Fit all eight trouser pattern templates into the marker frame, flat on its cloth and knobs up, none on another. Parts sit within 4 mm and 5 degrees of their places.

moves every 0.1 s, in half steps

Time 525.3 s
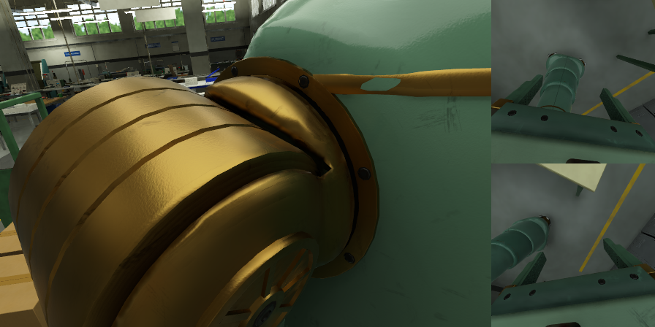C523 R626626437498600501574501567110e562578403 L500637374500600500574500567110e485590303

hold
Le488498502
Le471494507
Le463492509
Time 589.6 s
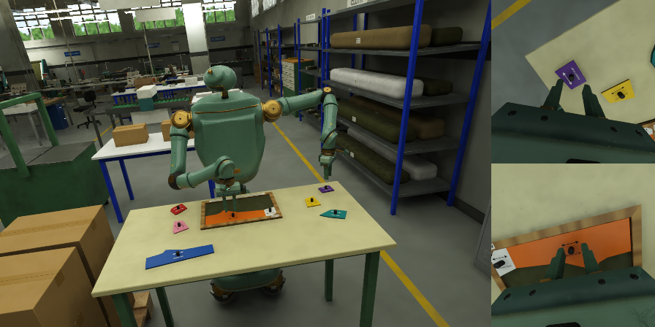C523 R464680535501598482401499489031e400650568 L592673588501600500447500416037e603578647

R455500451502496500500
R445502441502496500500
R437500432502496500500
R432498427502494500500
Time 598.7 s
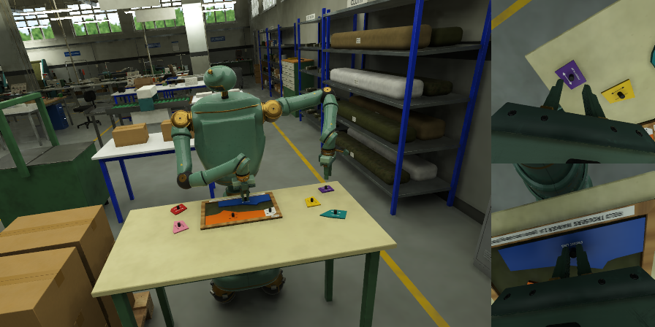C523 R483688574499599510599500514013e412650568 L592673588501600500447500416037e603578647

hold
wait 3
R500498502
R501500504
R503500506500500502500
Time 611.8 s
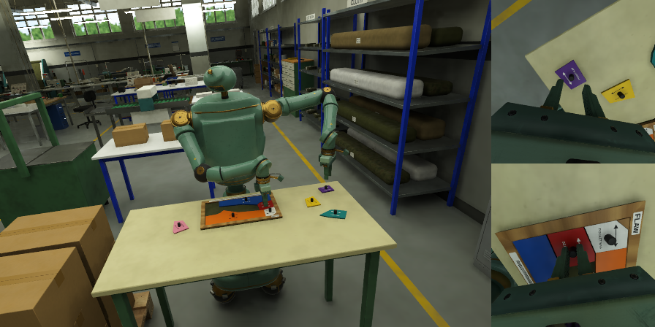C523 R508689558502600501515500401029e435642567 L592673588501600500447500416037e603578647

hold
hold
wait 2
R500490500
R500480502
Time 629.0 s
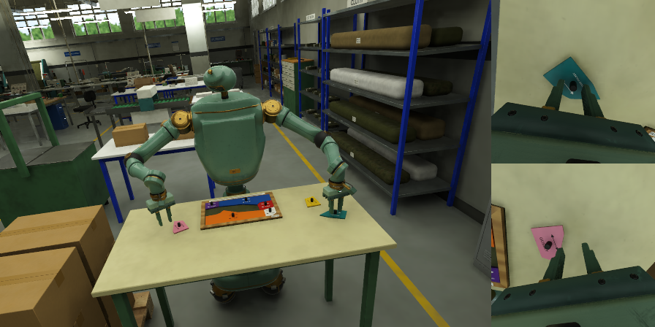C523 R392680521501600500420501440034e348623579 L586688530500600501406500467034e588625602

L500512500
L500508500
hold
L500502500
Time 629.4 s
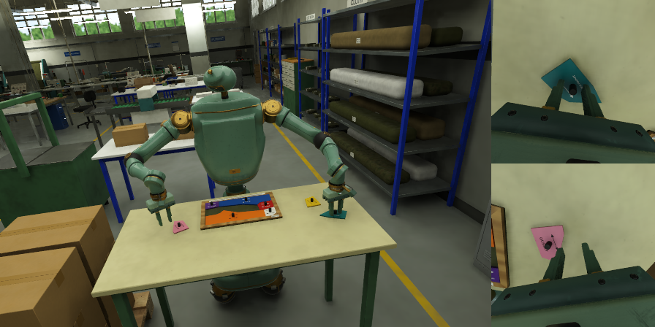C523 R392680521501600499420501440034e348623579 L586690529500600500406500467034e588626601

hold
hold
L500502502500500500466
hold
hold
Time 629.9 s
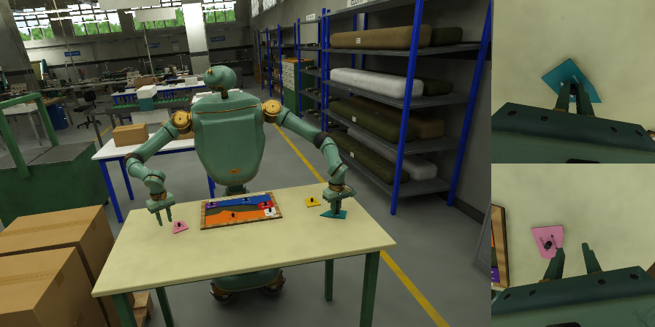C523 R392680521501600500420501440034e348623579 L586690529500600500406500467013e588626601

hold
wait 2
L500492500
L500480500
L498462500500502500500
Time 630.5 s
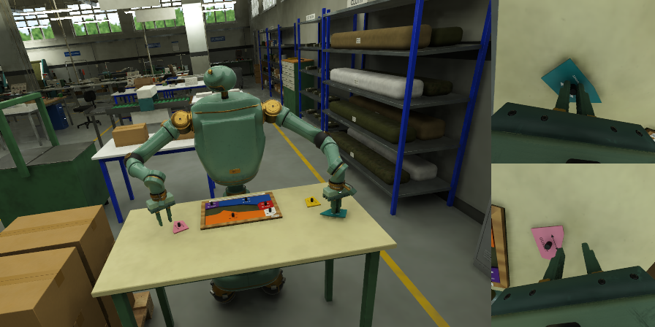C523 R392680521501600500420501440034e348623579 L586688529500600500406500467013e588625602

L494452501500508500500e509488503
L490458502500516500500e504492501
L484474503500522500500
L474486504500528500500
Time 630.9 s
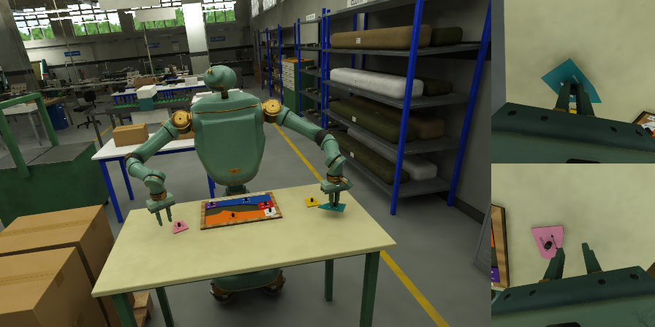C523 R392680521501600500420501440034e348623579 L583680530501600500402500480013e590623602

L465494508500534502500
L455498512500538502500
L447500513500538500500
L437500513500538500500
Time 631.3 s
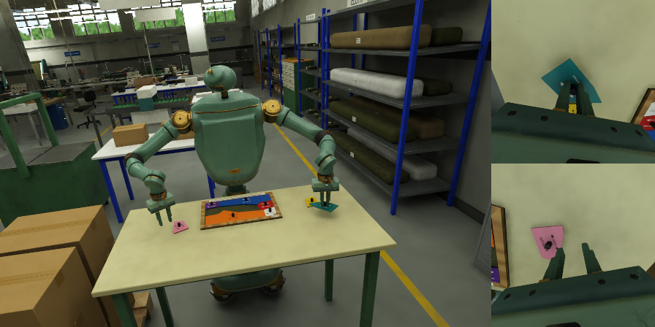C523 R392680521501600500420501440034e348623579 L573680532500600500400500509013e589624603

L429502512500538500500
L422502516500538500500
L416502519500538500500
L412498519502538500500
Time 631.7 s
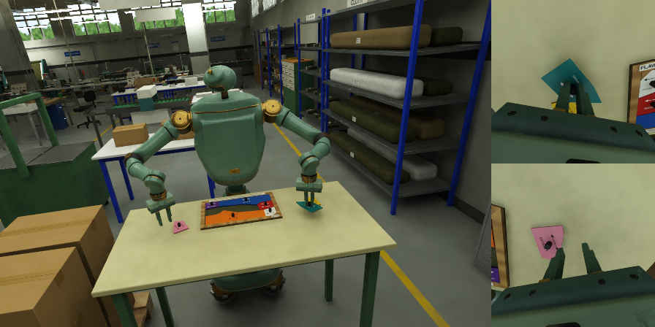C523 R392680521501600500420501440034e348623579 L555680535501600499407501538013e587627601

L408496518502538502500
L408496518500538502500
L408498518500538500500e467522473
L406498518500538500500e460524470
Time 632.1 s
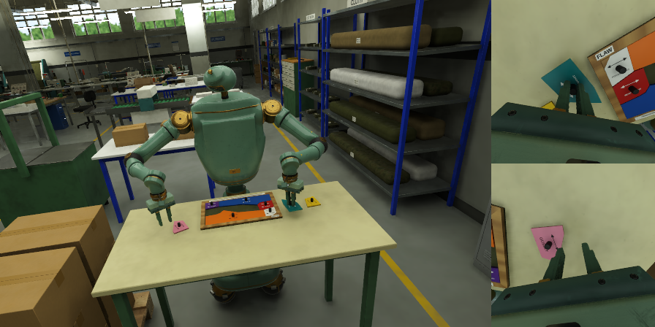C523 R392680521501600500420501440034e348623579 L534680539501600500422501563013e581630596

L405500517500538502500
L405498517500538502500
L410498518500538500500
L408500518500538500500
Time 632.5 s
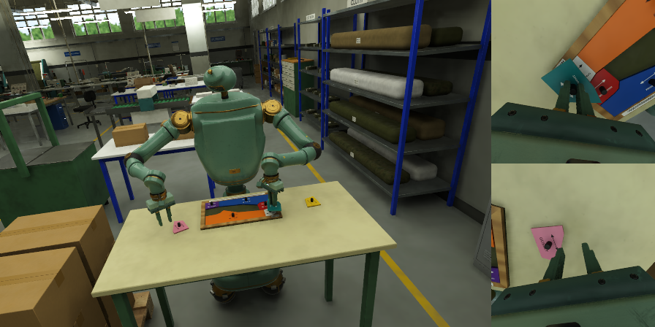C523 R392680521501600500420501440034e348623579 L513680542500600500444501583013e571634588

L408500520500538502500e442518468
L410500520500538502500e438518472
L408500520500538500500e436514471
L410498518500536500500e432510471
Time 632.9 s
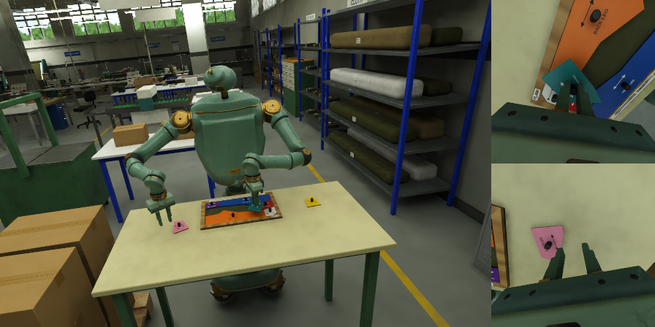C523 R392680521501600500420501440034e348623579 L493680546500600500471500596013e558637581

L410498518500536500500e429510476
L408496518500538502500
L409496516498540502500
L409496516498538500500
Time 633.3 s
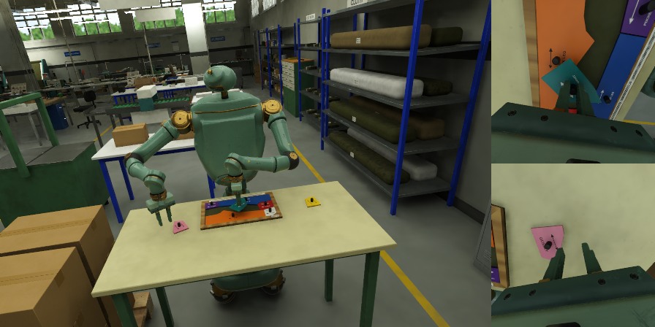C523 R392680521501600500420501440034e348623579 L472680550500600500500500600013e541638575

L412498517500538500500e419506492
L420500516500538502500
L427500515498538502500
L437498513498538502500
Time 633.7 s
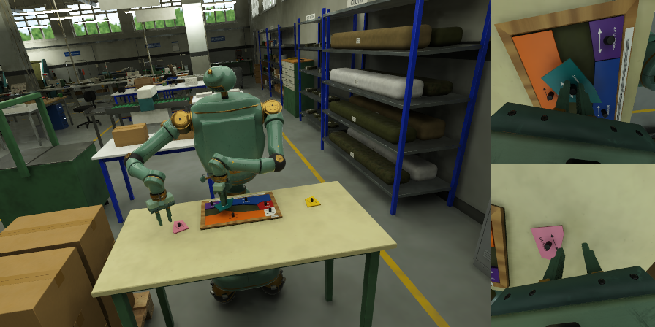C523 R392680521501600500420501440034e348623579 L455680553500600500529500596013e525639574

L443498512500538500500
L453500510500536500500
L461500509498536502500e461504511
L471504507498532502500e470508513
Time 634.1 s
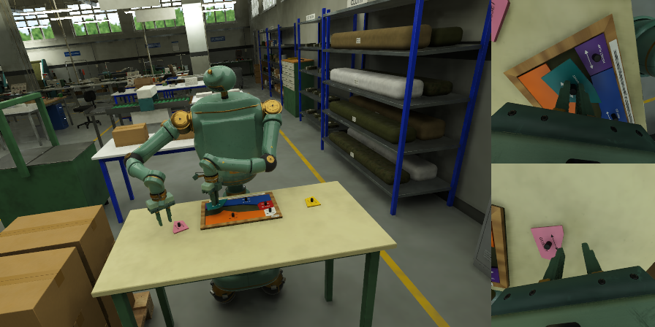C523 R392680521501600500420501440034e348623579 L445680555500600500554500584013e514639575

L481508505500524500500e480506512
L489514504500516500500
L496518503500510500500
L500518502
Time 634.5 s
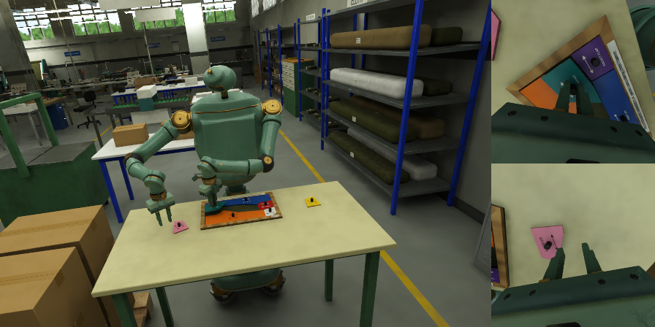C523 R392680521501600500420501440034e348623579 L442683556500600501564500577013e511640577

L502518500
L500514500
L500508502
L500504502
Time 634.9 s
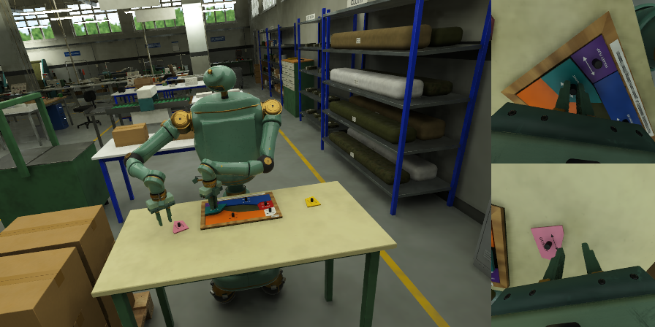C523 R392680521502600500420501440034e348623579 L443686556500600500564500577013e511642579

hold
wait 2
L500502500498500500500
L502506500
L502510502
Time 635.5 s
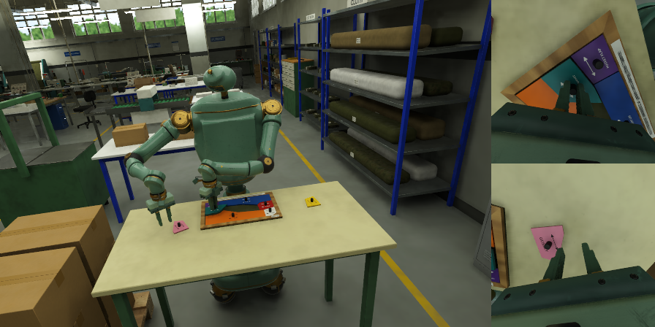C523 R392680521501600500420501440034e348623579 L443687556500600500564500577013e511642579

L500512502
L498510500
L496504501
L498502500
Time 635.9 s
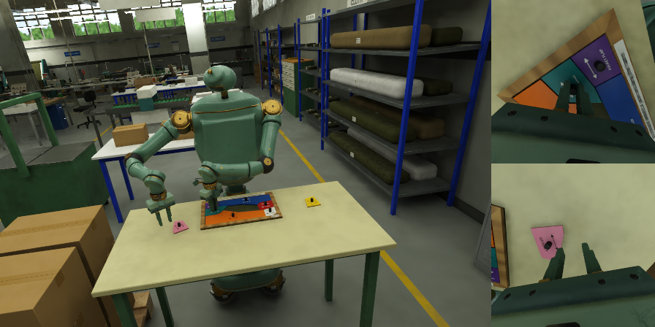C523 R392680521501600500420501440034e348623579 L442689556500600500564500577013e511643580

L498502500
hold
L500502500
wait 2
L500502500500500500518
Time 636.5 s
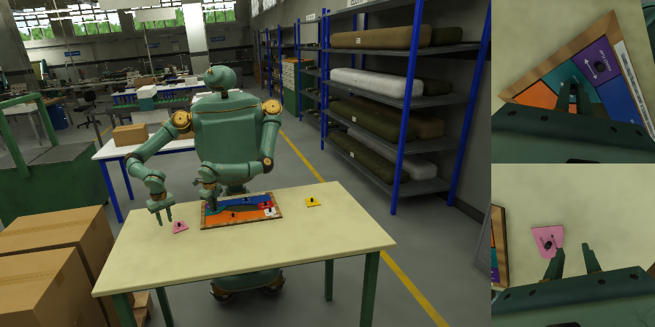C523 R392680521501600500420501440034e348623579 L442689556500600500564500577013e510643580

hold
hold
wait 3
L500496502
L500486502
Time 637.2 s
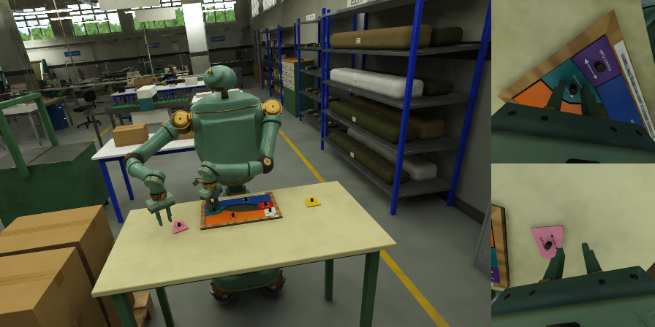C523 R392680521501600500420501440034e348623579 L442689556500600500564500577031e510643580

L500470502
L502460502500498500500
L506466501500494500500
L510476500500490500500
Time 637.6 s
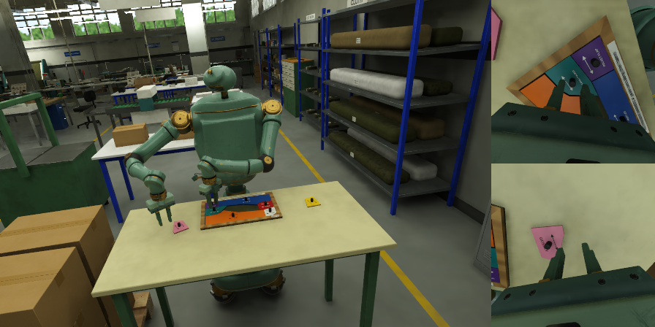C523 R392680521502600499420501440034e348623579 L443682556500600500562501579031e511640577

L522486500500486500500e517502495
L534496498500480500500
L547498500500476500500
L559498502500472500500
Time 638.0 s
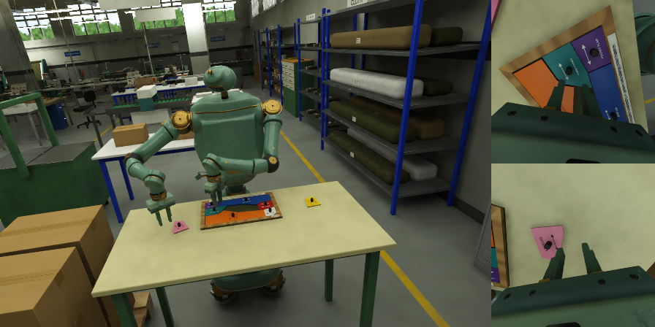C523 R392680521502600500420501440034e348623579 L450680556499600499550501587031e518641576

L572500504502468500500
L582500506502464498500e580502502
L590500505500464498500e585502510
L594502502500464500500e590500513
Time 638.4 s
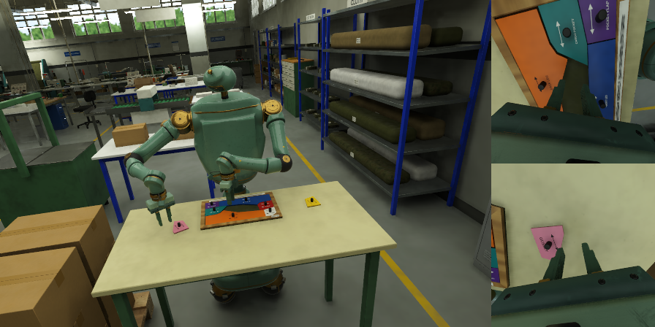C523 R392680521502600500420501440034e348623579 L467680557500600499526501597031e536641577

L596504504502464500500e591496519
L598502503502464500500e590494525
L596500504502464500500e586490530
L596500504502464500500e583488534
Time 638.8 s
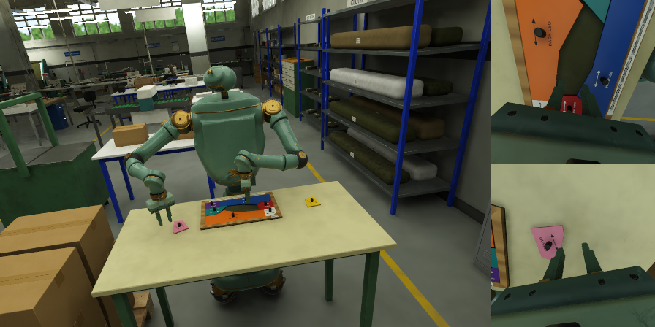C523 R392680521502600500420501440034e348623579 L488680557499600499499501600031e555640582

L600502503502464498500e583488542
L602502502500464498503
L600502503500464500500
L596502504500464500500
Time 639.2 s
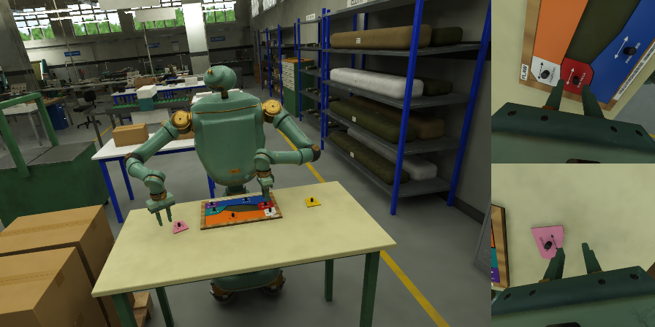C523 R392680521502600500420501440034e348623579 L510681558499600499471501596034e573637593

L596502502500464500500e561480556
L596500502502464500500e557478557
L598498503502464498500
L598498503500466498500
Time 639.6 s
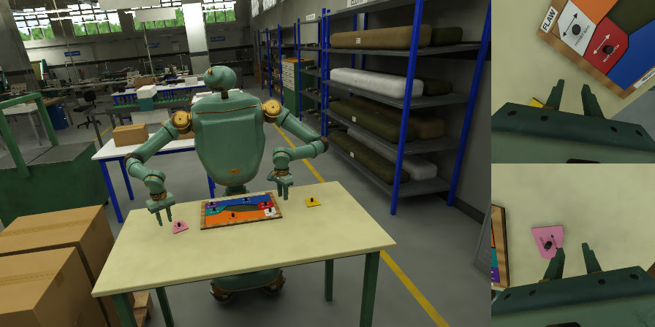C523 R392680521502600500420501440034e348624579 L532681558500600499446500584034e587631606

L598498505500464500500
L592500506500464500500
L582500504500466500500
L569500502500466500500
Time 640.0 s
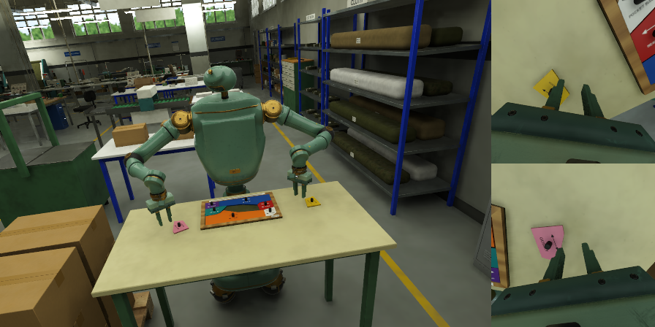C523 R392680521502600499420501440034e348624579 L552681559500600499425500567034e596623618

L558498504500468500500
L549498504500474498500
L537504504500480498500
L527510501500484500500
